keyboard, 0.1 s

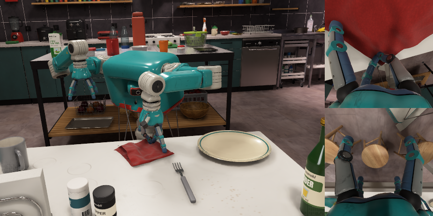R -375 324 1242, 0 100 0, 78 0 -62, 126, tips 0 -73 123, 72 0 123, 0 72 123, -72 0 123. L -52 412 900, -5 99 10, -85 1 -53, 0, tips 0 3 124, 88 0 115, 0 -6 124, -86 0 116. Camera 426, -1 31 95, 100 3 0

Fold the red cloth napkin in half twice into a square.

L> a3 w1 q3
